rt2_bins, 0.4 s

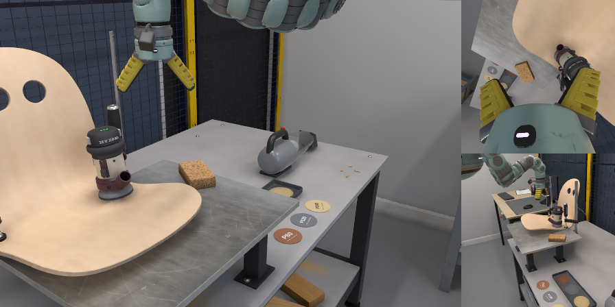R 329 354 437, 0 0 -100, 0 100 0, 87. Camera -492 372 631, 91 -18 -37, -19 -98 1

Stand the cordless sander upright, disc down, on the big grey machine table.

0 139 147 135 130 132 86 1
